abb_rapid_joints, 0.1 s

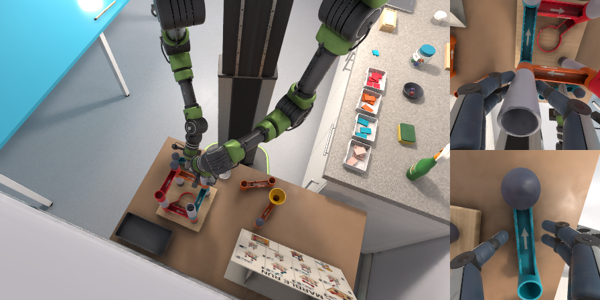R joints -19 -41 97 -46 -33 -127, 180 -257 832, -7 -20 -98, -99 9 5, 49, tips 0 -34 145, 12 33 147, -12 32 146. L joints -49 7 92 33 -81 118, 338 -162 1010, 2 3 -100, -36 -93 -4, 27, tips 0 21 145, 12 -22 146, -12 -23 146. Torso joints 843. Base. Camera 736 -95 2065, -45 1 -89, -3 100 3
T_ROB_R: MoveAbsJ [-18.8,-40.7,96.8,-45.8,-32.7,-126.6], vmax, fine, tool0;
T_ROB_R: g_MoveTo 48.8;
T_ROB_R: Set_thumb [0.0,-33.6,145.2];
T_ROB_R: Set_index [11.5,32.9,146.8];
T_ROB_R: Set_middle [-11.5,31.7,146.1];
T_ROB_L: MoveAbsJ [-49.2,6.9,92.5,33.1,-80.7,118.0], vmax, fine, tool0;
T_ROB_L: g_MoveTo 26.7;
T_ROB_L: Set_thumb [0.0,21.2,144.5];
T_ROB_L: Set_index [11.5,-22.5,146.0];
T_ROB_L: Set_middle [-11.5,-22.7,145.9];
Set_torso [843.1];
Set_base [0.0,0.0,0.0];

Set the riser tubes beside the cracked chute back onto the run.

T_ROB_R: MoveAbsJ [-18.9,-40.7,96.8,-45.8,-32.7,-126.5], vmax, fine, tool0;
T_ROB_R: g_MoveTo 47.2;
T_ROB_R: Set_thumb [0.0,-31.7,145.2];
T_ROB_R: Set_index [11.5,30.3,146.4];
T_ROB_R: Set_middle [-11.5,29.8,146.1];
T_ROB_L: g_MoveTo 11.8;
T_ROB_L: Set_thumb [0.0,8.1,140.5];
T_ROB_L: Set_index [11.5,-10.1,142.1];
T_ROB_L: Set_middle [-11.5,-11.2,142.5];
